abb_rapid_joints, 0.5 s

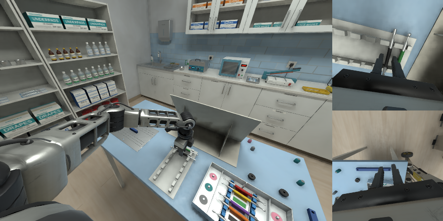R joints 103 98 -109 122 -95 86 109, 300 -420 150, 0 0 -100, -100 -9 0, 22. L joints 70 29 -89 81 -106 79 -44, 486 131 30, 0 0 -100, 99 -14 0, 24. Torso joints 480. Base. Camera 119 41 532, 74 38 -55, 46 -89 0
T_ROB_R: MoveAbsJ [103.2,97.8,-109.3,121.6,-94.9,85.6,108.9], vmax, fine, tool0;
T_ROB_R: g_MoveTo 22.3;
T_ROB_L: MoveAbsJ [70.1,28.5,-89.4,80.9,-106.0,78.8,-44.0], vmax, fine, tool0;
T_ROB_L: g_MoveTo 23.6;
Set_torso [479.7];
Set_base [0.0,0.0,0.0];

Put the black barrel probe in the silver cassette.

T_ROB_L: MoveAbsJ [69.3,28.1,-89.8,80.0,-106.5,77.8,-44.3], vmax, fine, tool0;
